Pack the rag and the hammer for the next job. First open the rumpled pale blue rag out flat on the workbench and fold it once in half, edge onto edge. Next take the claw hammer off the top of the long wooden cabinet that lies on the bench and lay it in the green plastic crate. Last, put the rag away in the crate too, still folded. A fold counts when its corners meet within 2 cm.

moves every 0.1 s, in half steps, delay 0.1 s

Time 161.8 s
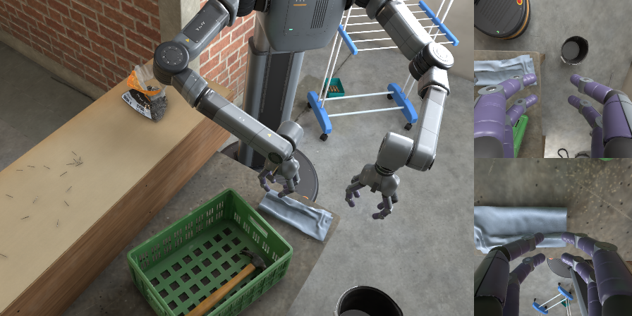C550 R556820489500600501412500547030t522476676i522525676m478525676r478475676e463718524 L622789453500600500585500448059t522540676i522461676m478461676r478539676e672720547

R499500502
hold
R498514499
R498540495498498499500
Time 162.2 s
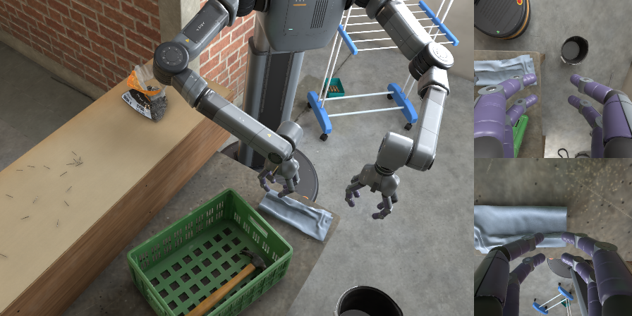C550 R556821490501600501412500547030t522476676i522525676m478525676r478475676e463718524 L622789453500600500585500448059t522540676i522461676m478461676r478539676e672720547

R498552495
R498546499
R498536499
R497530501
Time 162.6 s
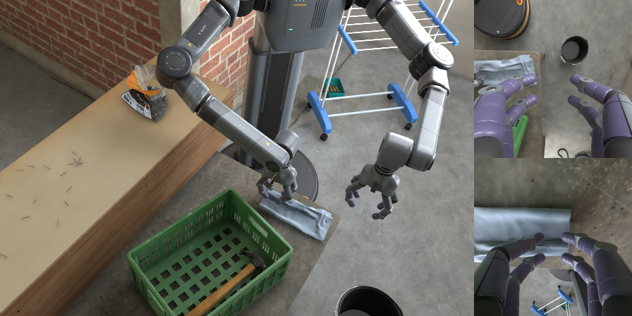C550 R556832489501600500411501546030t522476676i522525676m478525676r478475676e465722524 L622789453500600500585500448059t522540676i522461676m478461676r478539676e672720547

R499522502
hold
hold
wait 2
R500504500
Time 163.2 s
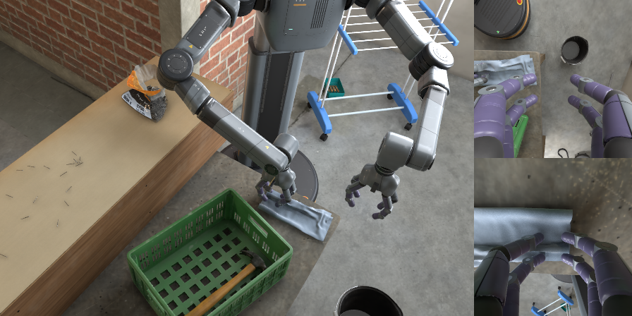C550 R555834489501600500411501546030t522476676i522525675m478525675r478475676e466723524 L622789453500600500585500448059t522540676i522461676m478461676r478539676e672720547

Ri500500501m500500501
R500504500
R500506500t500504500i500497500m500497500r500503500
Rt500503499i500496499m500496499r500504499
Rt500508498i500488497m500488497r500511497
Rt500512496i500482494m500482494r500518494
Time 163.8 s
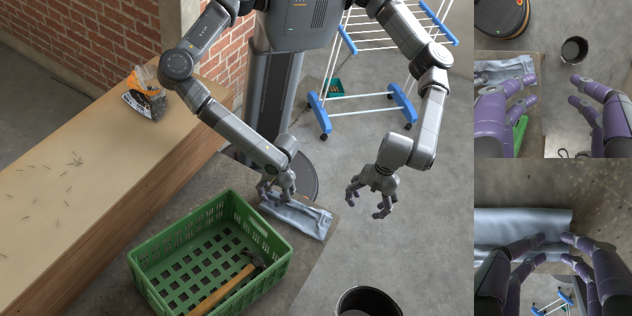C550 R555835489501600500411501546021t522480675i522520675m478520675r478480675e466723524 L622789453500600500585500448059t522540676i522461676m478461676r478539676e672720547

Ri500484494m500484494
R500504500t500508497i500489496m500489496r500512496
R500504500t500506499i500493499m500492498r500508498
R500504500
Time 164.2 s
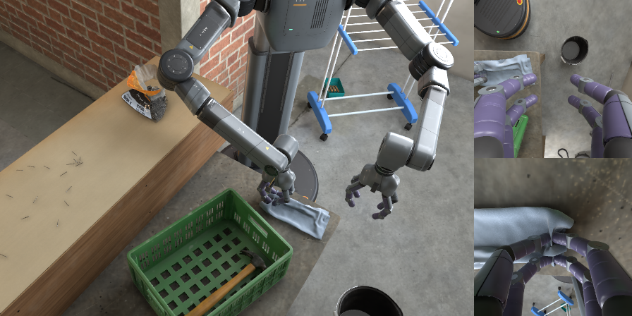C550 R556835489501600500411501546000t522488673i522508671m478510672r478490672e466723524 L622789453500600500585500448059t522540676i522461676m478461676r478539676e672720547

Rt500506498i500493498m500491497r500509497
R498508499t500505499i500494498m500493498r500508498
Rm500492498
Rt500507498i500491497m500490496r500510496
R497506501t500508497i500490496m500488495r500511495
Ri500489496r500512495
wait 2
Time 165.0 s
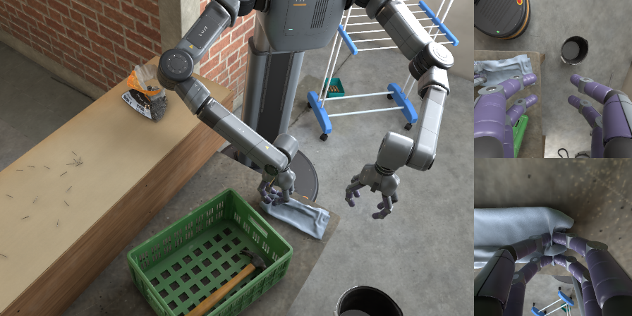C550 R556835489501600499411501546000t522489674i522508672m478510673r478490673e466723524 L622789453500600500585500448059t522540676i522461676m478461676r478539676e672720547

R503486499
R503470497501502503500t500509497
R506460496
R508456495501500503500
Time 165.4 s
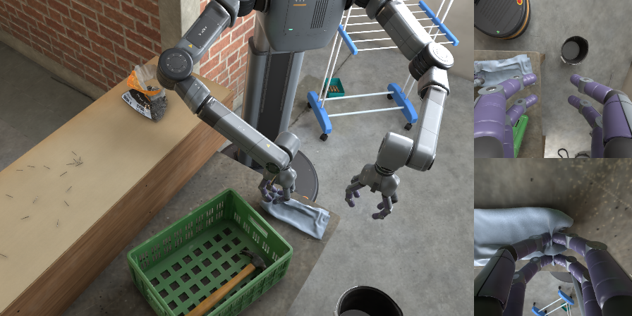C550 R556830488500600500412500547000t522489675i522508673m478510673r478490673e466722524 L622789453500600500585500448059t522540676i522461676m478461676r478539676e672720547

R512442491502498501500i500488495m500487495r500513495
R517426489502496501500t500510496
R519418488500496500500
R522418487500496500500
